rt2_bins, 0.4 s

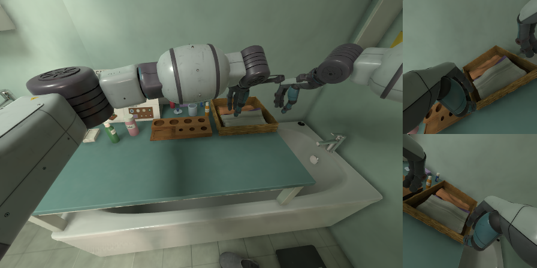R 774 -430 188, 5 0 -100, 100 1 5, 26, tips 22 35 153, 30 81 154, 6 82 155. L 777 -213 185, 5 0 -100, -100 -1 -5, 27, tips 21 -34 153, 30 -81 154, 6 -82 154. Base. Head -6 41. Camera 239 -9 528, 75 -7 -66, -10 -100 0

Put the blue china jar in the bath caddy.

0 124 112 128 128 128 128 198 128 128 128 128 128 128 128 128 128 128 128 128 128 128 128 198 128 128 128 128 128 128 128 128 128 131 143 128 128 128
